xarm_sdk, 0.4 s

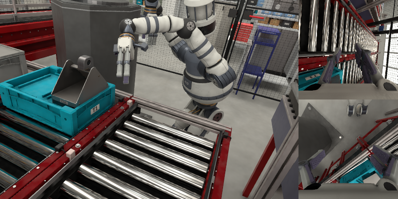R 324 -116 1081, 0 0 -100, 0 100 0, 120. L 553 279 1057, 22 78 -59, 37 49 79, 41. Camera 744 947 1358, -36 -80 -49, -93 35 11
right.set_servo_cartesian([323.5, -115.7, 1080.6, 180.0, -0.1, 180.0])
right.set_gripper_position(850)
left.set_servo_cartesian([553.4, 279.5, 1057.2, 126.7, -10.4, 156.4])
left.set_gripper_position(290)

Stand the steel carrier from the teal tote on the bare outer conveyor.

right.set_servo_cartesian([323.4, -115.6, 1081.1, 180.0, -0.1, 179.9])
left.set_servo_cartesian([586.6, 233.2, 1050.7, 113.3, -11.5, 145.7])
